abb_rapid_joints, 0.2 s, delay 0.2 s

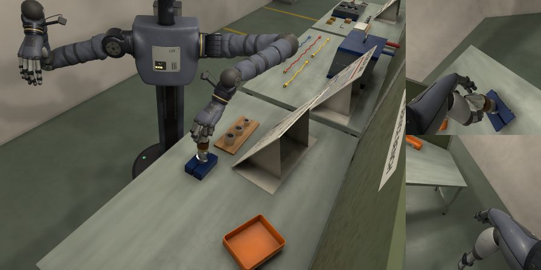R joints -3 71 61 126 90 -114 21, 319 -446 286, 0 0 -100, 100 0 0, 96, tips 15 -12 123, 21 106 124, 4 106 125, -13 107 122, -28 104 102. L joints 118 51 -114 109 100 -47 10, 532 150 176, 0 1 -100, -70 72 0, 49, tips 15 -15 124, 24 -79 126, 6 -79 125, -10 -41 65, -21 -39 59. Torso joints 655. Base. Camera 1279 80 838, -75 7 -66, 5 100 5
T_ROB_R: MoveAbsJ [-2.8,71.3,61.3,125.7,89.6,-114.3,20.9], vmax, fine, tool0;
T_ROB_R: g_MoveTo 96.0;
T_ROB_R: Set_thumb [14.9,-11.9,123.1];
T_ROB_R: Set_index [21.1,105.6,124.2];
T_ROB_R: Set_middle [3.9,106.2,125.3];
T_ROB_R: Set_ring [-12.6,106.7,121.6];
T_ROB_R: Set_little [-28.2,104.4,102.2];
T_ROB_L: MoveAbsJ [118.1,50.9,-114.0,108.6,99.8,-46.8,9.8], vmax, fine, tool0;
T_ROB_L: g_MoveTo 49.2;
T_ROB_L: Set_thumb [14.7,-14.8,124.5];
T_ROB_L: Set_index [24.2,-79.1,125.6];
T_ROB_L: Set_middle [6.3,-78.8,125.2];
T_ROB_L: Set_ring [-9.7,-40.7,65.1];
T_ROB_L: Set_little [-21.3,-39.2,59.1];
Set_torso [655.4];
Set_base [0.0,0.0,0.0];

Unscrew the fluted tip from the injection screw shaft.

T_ROB_R: MoveAbsJ [-2.8,71.4,61.2,125.6,89.6,-114.3,20.9], vmax, fine, tool0;
T_ROB_L: MoveAbsJ [102.9,47.2,-97.3,90.9,125.5,-66.2,-48.8], vmax, fine, tool0;
T_ROB_L: g_MoveTo 48.8;
T_ROB_L: Set_thumb [14.7,-15.1,124.5];
T_ROB_L: Set_middle [6.3,-79.3,125.4];
T_ROB_L: Set_ring [-9.7,-40.7,65.4];
T_ROB_L: Set_little [-20.8,-38.7,58.5];
